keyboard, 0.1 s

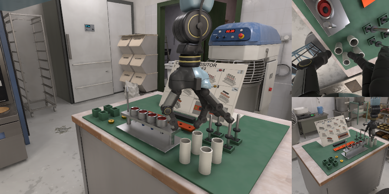R 122 239 518, 0 100 0, 98 0 17, 50, tips 0 -40 176, 30 121 161, 0 33 178, -30 124 157. Camera 1277, -1 28 96, 100 2 0

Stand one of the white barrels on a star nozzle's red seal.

> d9 f3 s13 e1 x5 thumb 0 1 1 index 0 2 -2 middle 0 7 2 ring 0 1 -2
